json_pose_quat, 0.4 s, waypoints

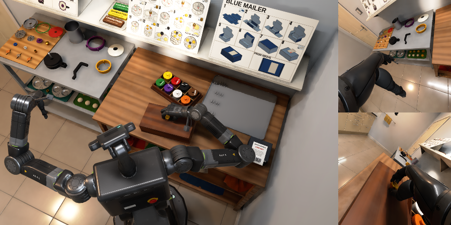R 356 -250 110, 21 27 -94, 57 74 35, 18, tips 15 31 124, 24 63 125, 6 65 125, -10 42 56, -22 42 51. L 479 328 329, -1 0 -100, -100 0 1, 96, tips 15 12 123, 21 -106 124, 4 -106 125, -13 -107 122, -28 -104 102. Base. Camera -359 -88 1471, 48 -11 -87, -28 -96 -3
{"right": {"position": [0.356, -0.250, 0.110], "rotation": [0.057, 0.318, 0.931, 0.167], "gripper": 0.018, "thumb": [0.015, 0.031, 0.124], "index": [0.024, 0.063, 0.125], "middle": [0.006, 0.065, 0.125], "ring": [-0.010, 0.042, 0.056], "little": [-0.022, 0.042, 0.051]}, "left": {"position": [0.479, 0.328, 0.329], "rotation": [0.002, 0.707, -0.707, -0.002], "gripper": 0.096, "thumb": [0.015, 0.012, 0.123], "index": [0.021, -0.106, 0.124], "middle": [0.004, -0.106, 0.125], "ring": [-0.013, -0.107, 0.122], "little": [-0.028, -0.104, 0.102]}, "base": [0.000, 0.000, 0.000]}

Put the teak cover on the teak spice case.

{"right": {"position": [0.404, -0.272, 0.169], "rotation": [0.068, 0.356, 0.915, 0.177], "gripper": 0.002, "thumb": [0.018, 0.061, 0.110], "index": [0.021, 0.048, 0.119], "middle": [0.006, 0.050, 0.118], "ring": [-0.010, 0.043, 0.056], "little": [-0.021, 0.041, 0.051]}}
